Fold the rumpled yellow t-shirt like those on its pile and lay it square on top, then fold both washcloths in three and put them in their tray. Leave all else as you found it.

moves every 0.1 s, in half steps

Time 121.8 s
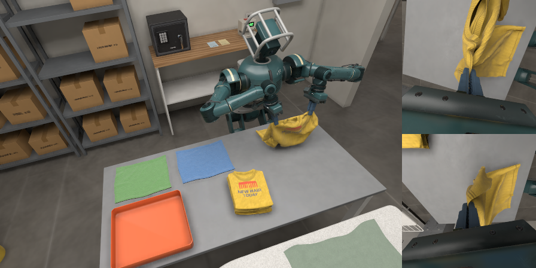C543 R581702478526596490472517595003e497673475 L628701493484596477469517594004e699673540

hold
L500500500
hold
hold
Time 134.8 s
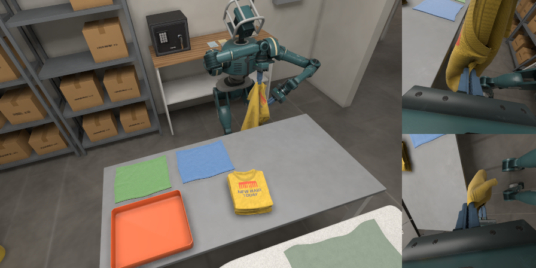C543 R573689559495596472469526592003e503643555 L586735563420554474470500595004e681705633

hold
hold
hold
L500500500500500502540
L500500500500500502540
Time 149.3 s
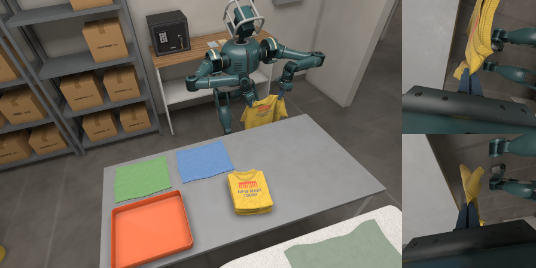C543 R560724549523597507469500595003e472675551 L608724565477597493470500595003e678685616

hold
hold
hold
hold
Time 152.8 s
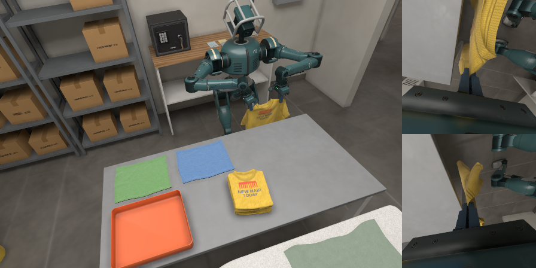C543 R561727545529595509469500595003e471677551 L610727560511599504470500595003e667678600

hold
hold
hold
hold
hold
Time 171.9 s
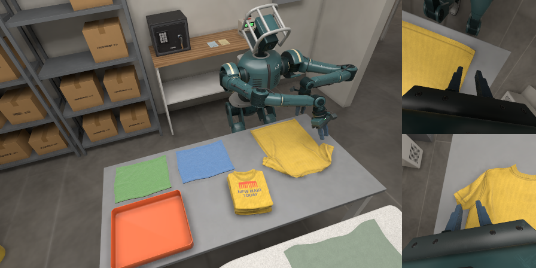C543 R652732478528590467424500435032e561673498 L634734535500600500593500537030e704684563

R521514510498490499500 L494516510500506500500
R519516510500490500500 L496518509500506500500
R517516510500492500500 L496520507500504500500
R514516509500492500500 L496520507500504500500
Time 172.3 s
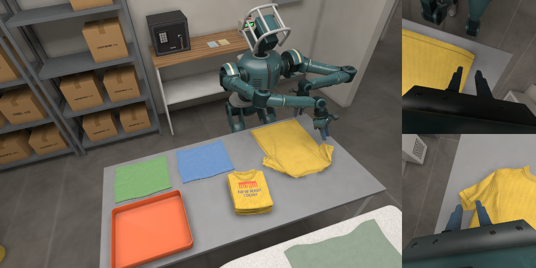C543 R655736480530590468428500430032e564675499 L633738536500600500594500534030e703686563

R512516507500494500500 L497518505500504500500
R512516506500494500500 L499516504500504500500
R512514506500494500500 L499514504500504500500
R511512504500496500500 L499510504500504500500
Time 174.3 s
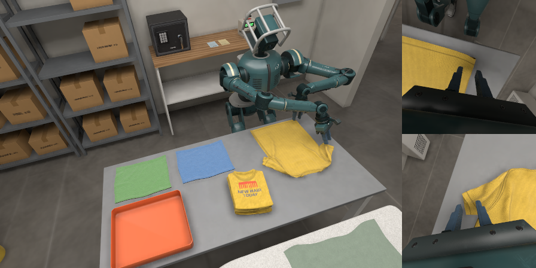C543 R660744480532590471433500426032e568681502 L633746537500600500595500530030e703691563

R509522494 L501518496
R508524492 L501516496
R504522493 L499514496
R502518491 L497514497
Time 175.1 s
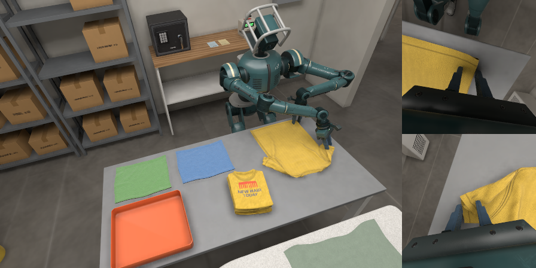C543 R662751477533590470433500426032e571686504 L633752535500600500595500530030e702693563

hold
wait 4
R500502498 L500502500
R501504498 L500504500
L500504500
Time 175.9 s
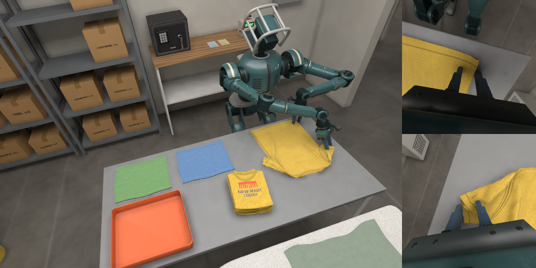C543 R662752477533590470433500426032e571686504 L633752535500600500595500530030e702694563

R502504500 L500504500
R502506500 L500504500
R502506500 L500504500
L500506500
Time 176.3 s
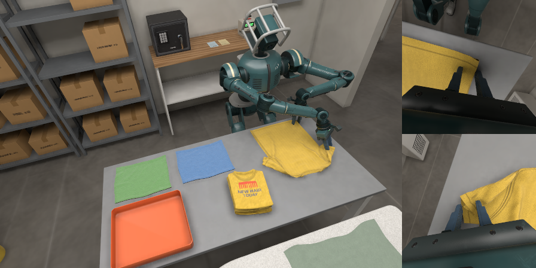C543 R662752477533590470433500426032e572687505 L633753535500600500595500530030e702694563

R500506500 L500506500
L500504500502500500500
hold
hold
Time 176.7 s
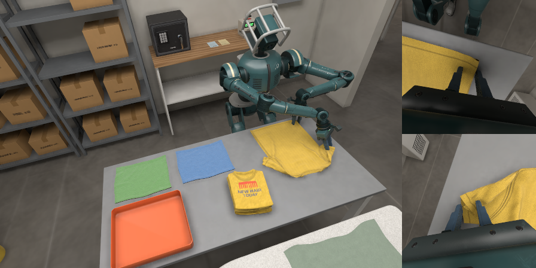C543 R662752477533590470433500426032e572687505 L633753535500600500595500530030e702694563

hold
R500506500502500500490 L500504500500500500471
R500506500502500500490
R500506502500500500490 L502504500
R502506501500500500490
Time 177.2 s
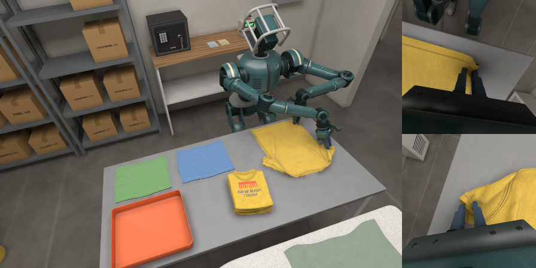C543 R662752477533589470433500426017e572687505 L632753535500600500595500530008e702694563

R502506501502500500491
R500506502502500501494
hold
R500508502 L502506501
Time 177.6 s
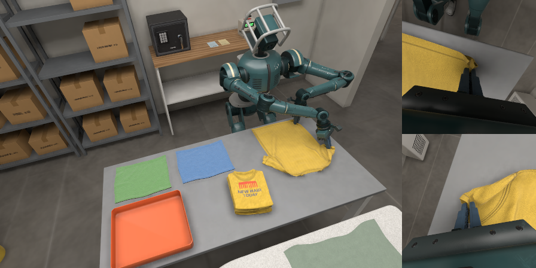C543 R662752477533590470433500426006e572687505 L632753535500600500595500530003e702694563

hold
hold
R500508502502500500490 L502504500
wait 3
L502506501
hold
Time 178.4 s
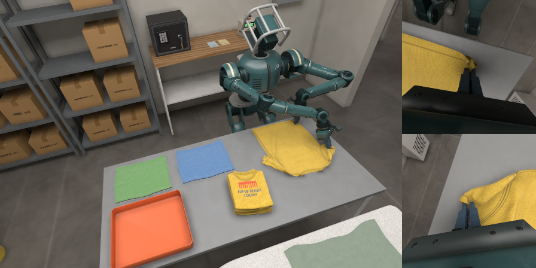C543 R662752477533590470433500426005e572687505 L632753535500600500595500530003e702694563

hold
hold
L502504500
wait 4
L500506502
hold
hold
R500502502 L500502500
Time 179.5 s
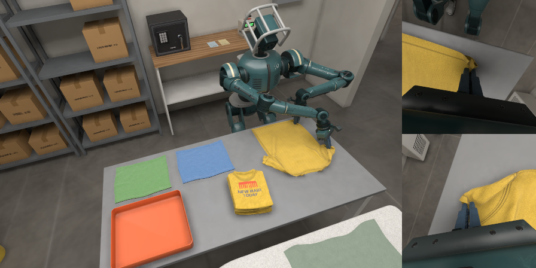C543 R662752477533590470433500426005e572687505 L632753535500600500595500530003e702694563

R500498502502502500500 L500500500
R498492500502504500500 L500498500501498498500
R496486501 L500494500
R498484499502502500500 L498492500
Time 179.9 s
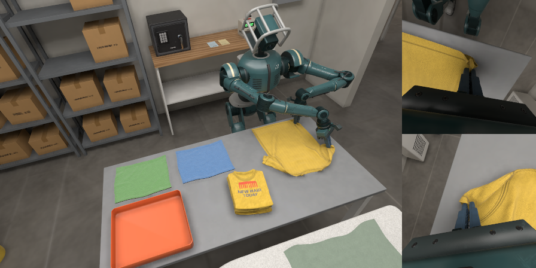C543 R662750477533590471431501427005e571686504 L632752535501600500595499531003e702694562

R498484499501504498500 L498490500
R495484497501504498500 L498490500501500498500
R493482497502504500500 L498492500
R493482497504504499500 L498492499
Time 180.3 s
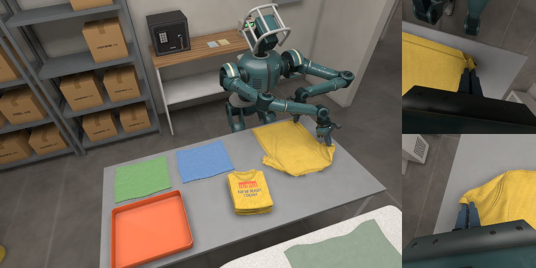C543 R661746476533590471429503429005e570684503 L632750535502600501595498531003e701693561

R494482499503506497500 L496490499501500498500
R492482500503506497500 L496490499
R491484498501504498500 L496492499501500498500
R491484496501504498500 L496492499
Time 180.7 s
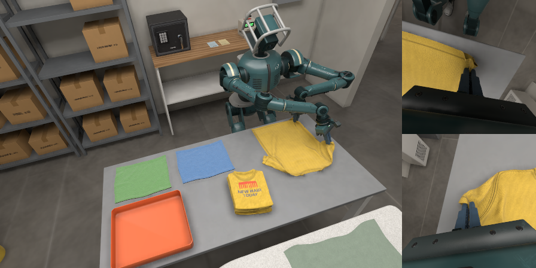C543 R659742476534590472427506432004e567681501 L631748535504600502595496531003e700692559

R490482494504506499500 L495490497500500498500
R488482494505508497500 L493490497501500496500
R486482493505510495500 L494490499503500495500
R480482492507510494500 L491492498501500496500
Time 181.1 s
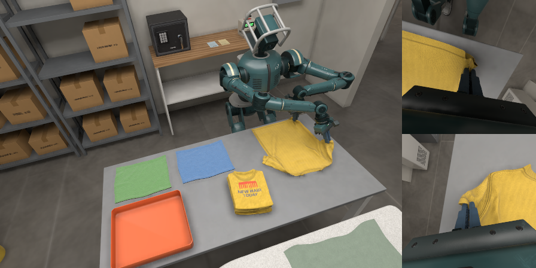C543 R656738475534590473423511438004e564679499 L630746534507600503595493531003e698691555

R476482493507512494500 L489492496501500494500
R473482492507514494500 L487490497503500493500
R471482490508514492500 L487488495503500493500
R471484488508512492500 L487490495503500493500
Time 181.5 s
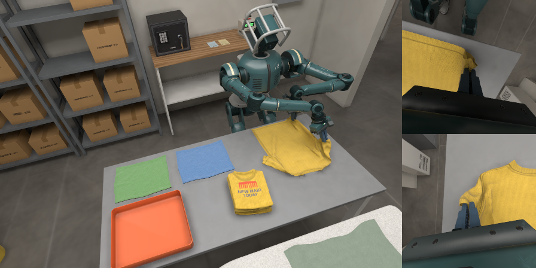C543 R650734473537589474418518446004e557677495 L627744534512599504594488531003e694691549

R469486489507512494500 L484492493503500495500
R469488491507514494500 L486494493501500496500
R469490491508514492500 L487496495501500494500
R469494491508512492500 L487498497503500493500e478490476
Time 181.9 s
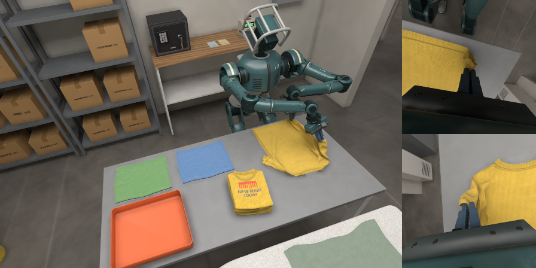C543 R643731470539589476414526456004e548676492 L623743532516599506594483531003e689690544

R471498490507510494500 L489498496503500493500e480480478
R475502491507510496500 L489500496501500494500e483482479
R475504491507510494500 L489502498501500494500e481484480
R475504491507510494500 L491502498503500495500e479482482
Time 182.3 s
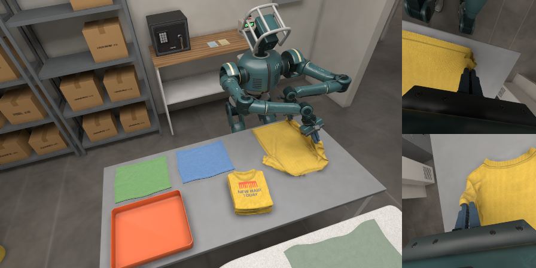C543 R637732468541588477412531464004e541676490 L621743532521598507593478530003e685686539

R477506491507510494500 L491502496503500495500e479478482
R480506492507510496500 L489502498503500495500e479480482
R480504494505508497500 L491502498501500494500e480488484
R480506494505508495500 L493502496501500494500e482490486
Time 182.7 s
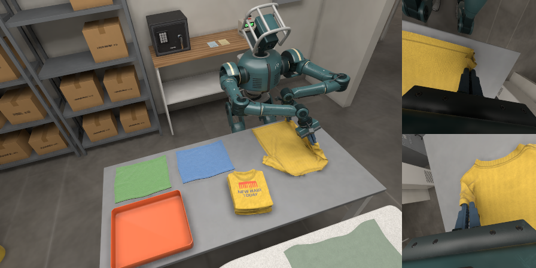C543 R633732467542588478411535471004e536677489 L619743531524597508592475530003e680682535

R480510494505508495500 L493504497e483500490
R484510493505508497500 L493502497501500496500e488502491
R487510495503506497500 L493502497501500496500
R489510496503506497500 L493504497501500496500
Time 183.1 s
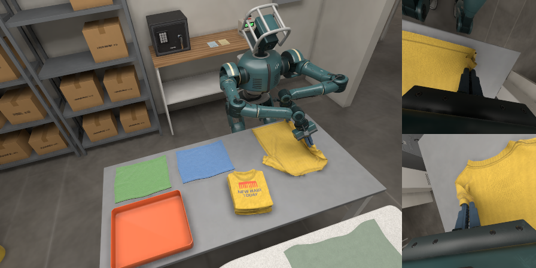C543 R629735466544587479411539478004e531680488 L618744530528596509591471530003e677682533

R488508494503506497500 L494506499501500498500
R488508494503504497500 L496506499501500498500e492492494
R491506496503504497500 L498504499501500498500e490488494
R496502499 Le495494497
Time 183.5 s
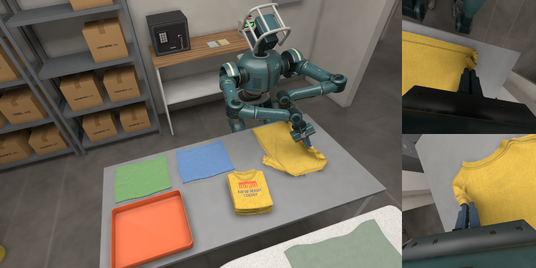C543 R627736465545587480411542482004e529681488 L617745530529595510590469529003e675681531

hold
R500502500 L500500500
hold
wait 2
R495502497502502500500 L498500499500500498500
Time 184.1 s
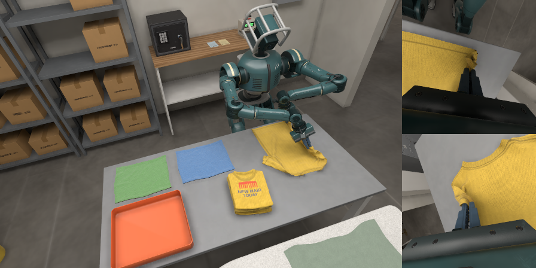C543 R627737465545587480411542482004e529681488 L617745530529595510590469529003e675681531

R488504494 L496502499501500496500
R484506493501504498500 L496504499501500496500
R485508495503506497500 L496506499501500496500
R482512494505506497500 L493506497503500493500e481490488
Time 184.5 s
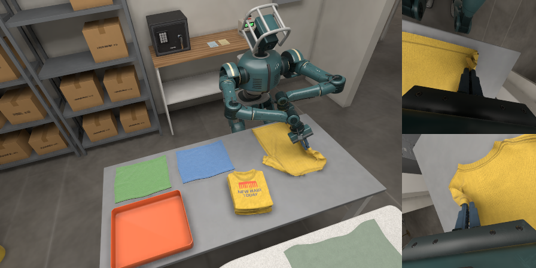C543 R624738463545587480411543486004e526682488 L616745530532594511589466529003e672681530

R481512490505506495500 L493504497503502493500e474484485
R481512490503506495500 L491504498503500493500e474488487
R482512492503508497500 L491508498503500493500e473490488
R480514494505508497500 L491508498500500492500e474494487
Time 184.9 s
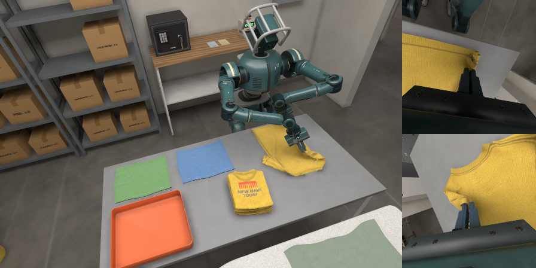C543 R620741461547586480412546491004e521684488 L614747529537592512588461528003e666678527

R480512492505506495500 L493506497501500494500e477496491
R482508492503506495500 L493506497503500493500e482502492
R485508495503506497500 L495506497503500493500e484506493
R487506495 L496502499e487494495
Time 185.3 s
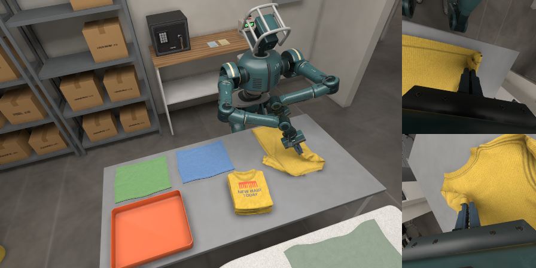C543 R616743460549585481413549496004e517686489 L613748529542590513586456527003e662679525

R489506496502502500500 L498500499501500498500e489486496
R491504498502502500500
hold
L500500500
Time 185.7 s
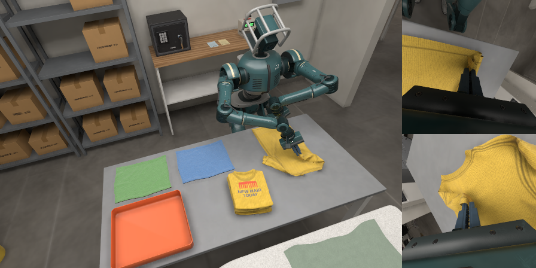C543 R614744459549585481413550499004e515687489 L612748528543589514585455527003e660677524

hold
L500500500500500498500
hold
R501504498 L500500500
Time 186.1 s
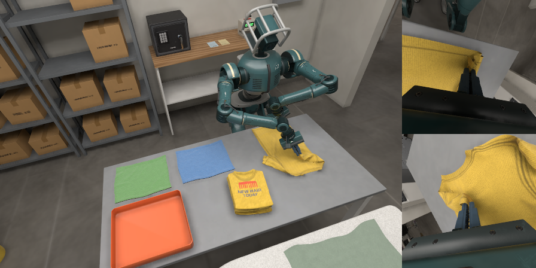C543 R614744460549585481413550499004e515687489 L612748528544589514585454527003e660677524

R501512496500502498500
R499518494
R497518495
R499514496
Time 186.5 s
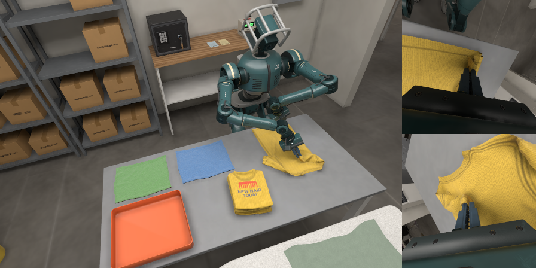C543 R614747458550585481414550499004e515689489 L612748528544589514585454527003e660677524

hold
hold
hold
R500500500500500500520 L500500500500500500519
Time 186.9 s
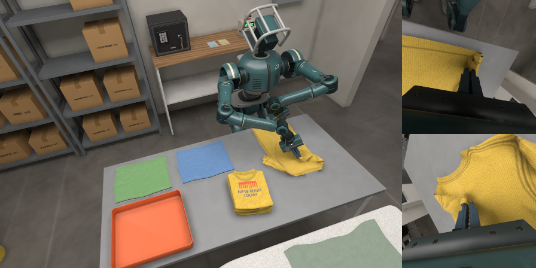C543 R614748458550585481414550499004e515689489 L612748528544589514585454527003e660677524

hold
hold
hold
hold
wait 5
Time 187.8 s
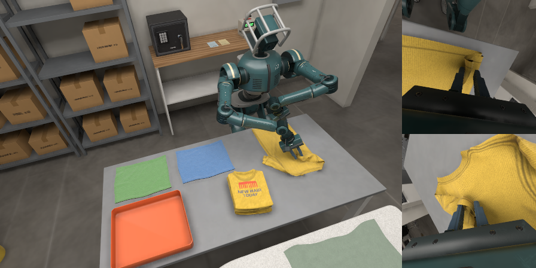C543 R614748458550585481414550499024e515689489 L612748528544589514585454527022e660677524

R496500499500500502500 L498500499499500504500
R493502497499498504500 L494500499497500507500
R491502496497498507500 L491502498498500509500
R489502498496498507500 L489502496498502511500
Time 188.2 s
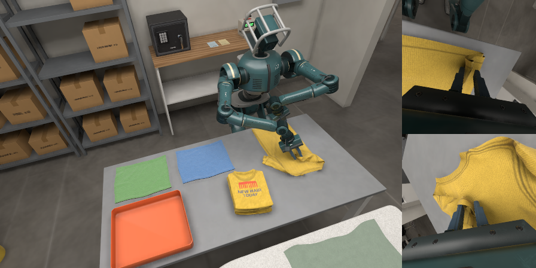C543 R613748458548586481413548498024e515688489 L611748528541590513586457528022e661677525

R485500497496498509500 L487500497496502511500
R480498494496498509500 L483500498495500513500
R478498493498496511500 L478500495495498515500
R478498493499496513500 L476498493495500515500
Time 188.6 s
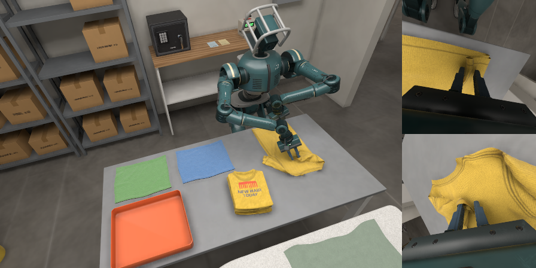C543 R609748457541589479409541495024e515686489 L607749527530595510590468529022e663678526

R476498495499496515500 L476498493494500518500
R477496497499496515500 L476498493494500518500
R478490501499496513500 L482492492497500513500
R481486505500496508500 L488486491498500509500
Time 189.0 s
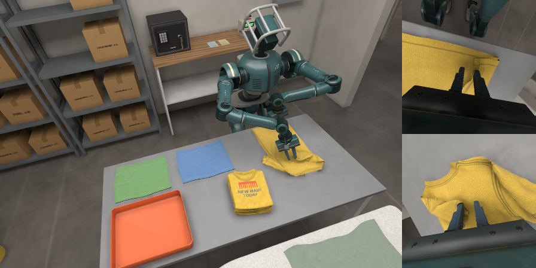C543 R604747456533592479406532492024e514684489 L602748526519598506593480529022e665678526

R483480508502496508500 L494480491498500509500
R484476510502496508500 L496476493498500509500
R484474510502498508500 L498472492497500507500
R484472510501498506500 L498468490497500507500
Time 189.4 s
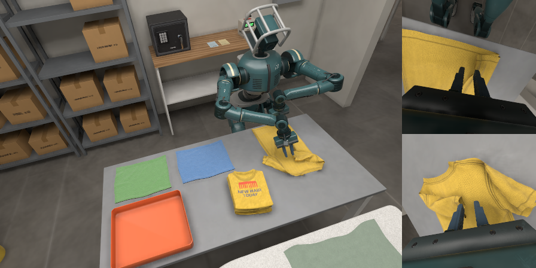C543 R600742458528594481404526490024e513680489 L601742524513599504594486530022e668676528

R486472511501498506500 L502468491497500507500
R488472511501498506500 L504472493499500504500
R490476511501498504500 L505476495499500502500
R492480508501498504500 L505478495499500502500
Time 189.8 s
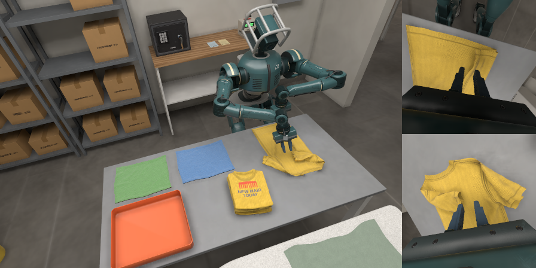C543 R597736460525595482403523488024e511676489 L602737522509600503595490530022e671673530

L503488497
R500496502
hold
hold
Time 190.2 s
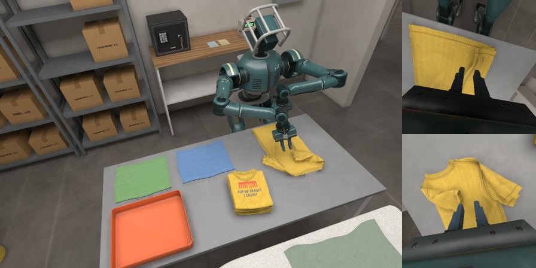C543 R596734461524596482403522488024e511675489 L602734522509600503595491530022e672673530

R490496502500500500506 L510496489499502502510
R479494505502500501500 L518492479497502503500
R473490506 L523490474496502501500
R471488509501498504500e479486505 L524492470496504501500
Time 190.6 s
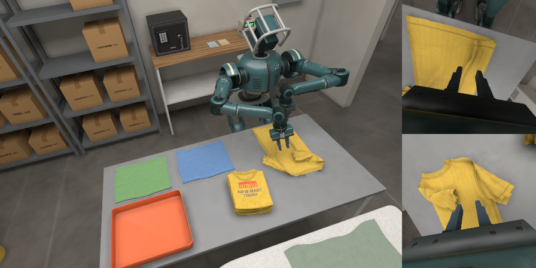C543 R592732462523596483403521488030e507675490 L606733517507600500596493528032e675672532

R470488513501498504500e475482508 L527492465495504503500
R466488514501498504500 L528492463495506503500
R465490516503498505500 L528492461494506501500
R465486518 L525490457492504502500
